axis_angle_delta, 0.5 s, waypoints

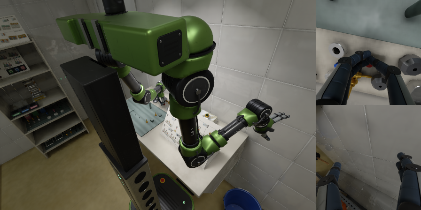R 539 -435 294, 78 -37 -50, 51 -9 86, 126, tips 0 -75 146, 12 74 147, -12 74 147. L 520 439 33, 0 -10 -99, -6 99 -10, 0, tips 0 4 144, 12 -2 146, -12 -3 145. Base. Camera -224 -471 939, 48 63 -61, 73 -67 -12

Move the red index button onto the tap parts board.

right position: 0.0 0.0 0.0; index: 0.0 0.0 0.0; middle: 0.0 0.0 0.0
left position: 2.9 0.5 0.6; rotation: 0.33 -0.01 -0.94 9.1; gripper: 3.1; thumb: 0.0 2.1 0.2; index: 0.0 -2.0 0.1; middle: 0.0 -2.1 0.1
base: -0.1 0.1 0.0
